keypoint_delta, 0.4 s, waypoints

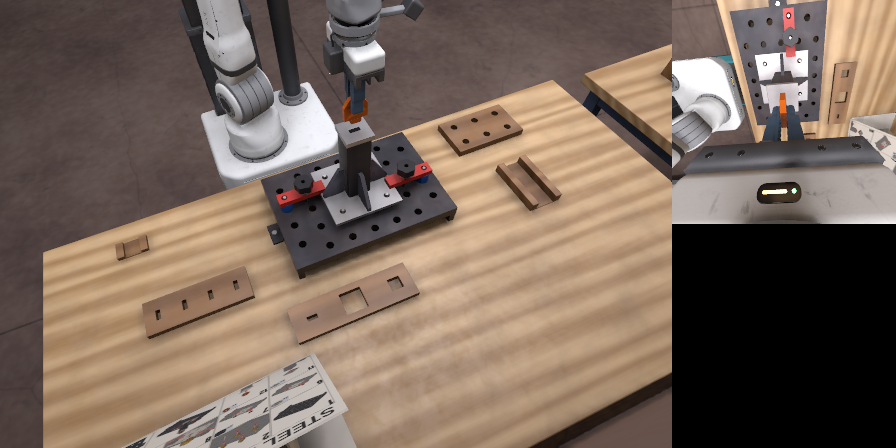R 10 452 544, -1 100 0, 38 0 -92, 8. Base. Camera 1522, -4 83 55, 100 5 0

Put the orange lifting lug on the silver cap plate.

R500513500503501494497501508
